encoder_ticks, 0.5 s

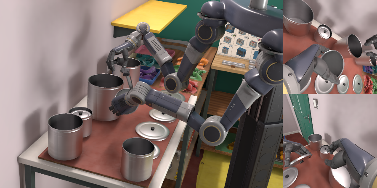R joints 53 27 7 97 56 -108 -19, 416 -405 292, 17 53 -83, 98 -8 15, 26, tips 15 26 124, 24 67 125, 6 67 125, -10 40 66, -21 39 59. L joints -27 33 -18 67 46 -60 55, 418 -259 204, -51 -77 -39, -81 28 52, 96, tips 15 18 121, 21 -107 124, 4 -106 125, -13 -103 122, -28 -101 104. Torso joints 728. Base. Camera 896 1106 910, -34 -84 -42, -94 33 9
2654,2359,2129,3156,2683,822,1827,26,15,26,124,24,67,125,6,67,125,-10,40,66,-21,39,59,1741,2423,1844,2814,2570,1361,2677,96,15,18,121,21,-107,124,4,-106,125,-13,-103,122,-28,-101,104,728,0,0,2048

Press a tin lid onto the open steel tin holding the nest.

2655,2361,2132,3152,2693,815,1829,26,15,26,125,23,67,126,6,67,126,-10,40,66,-21,39,59,1729,2382,1908,2803,2728,1401,2680,94,13,5,124,20,-98,126,4,-101,126,-12,-100,122,-28,-101,104,728,0,0,2048
